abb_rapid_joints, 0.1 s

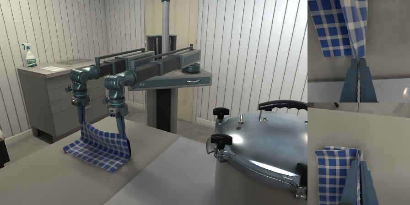R joints 41 87 89 -7 -91 -86, 462 -570 120, -9 -7 -99, -71 71 1, 4. L joints -44 205 208 -6 -90 90, 659 -374 120, 7 7 -99, -72 69 0, 3. Torso joints 629. Camera 1536 -403 597, -92 18 -35, 20 98 -1
T_ROB_R: MoveAbsJ [41.4,87.2,88.5,-6.5,-90.9,-86.4], vmax, fine, tool0;
T_ROB_R: g_MoveTo 4.1;
T_ROB_L: MoveAbsJ [-43.5,205.5,207.7,-5.9,-89.8,90.0], vmax, fine, tool0;
T_ROB_L: g_MoveTo 3.3;
Set_torso [628.7];

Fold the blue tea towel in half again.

T_ROB_R: MoveAbsJ [41.0,69.0,70.3,-6.9,-90.8,-86.0], vmax, fine, tool0;
T_ROB_R: g_MoveTo 6.2;
T_ROB_L: MoveAbsJ [-43.4,188.0,190.2,-5.9,-89.8,89.7], vmax, fine, tool0;
T_ROB_L: g_MoveTo 0.0;
